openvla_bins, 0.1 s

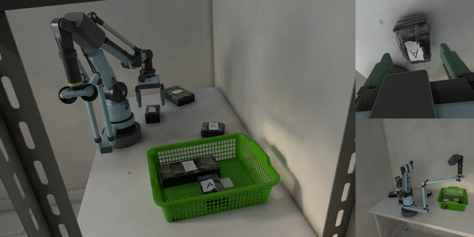R -118 -67 1265, 9 94 33, 100 -8 -3, 94. Camera 581, -9 -89 -45

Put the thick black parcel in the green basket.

129 135 131 128 128 128 146
